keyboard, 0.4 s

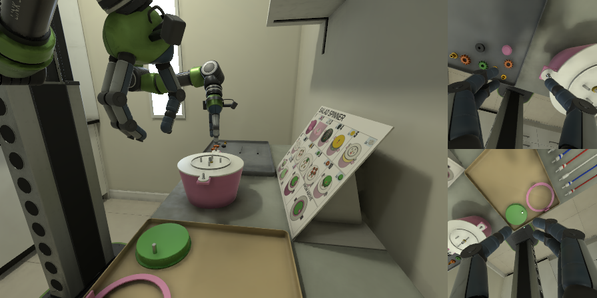R -107 54 297, 0 100 0, -61 0 -79, 34, tips 0 -26 145, 12 25 146, -12 25 146. L -34 179 757, 0 100 2, 10 2 -100, 75, tips 0 47 145, 12 -46 146, -12 -45 147. Base. Camera 336, 0 29 96, 100 1 0

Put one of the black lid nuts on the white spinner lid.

L> d6 f49 w75 i1
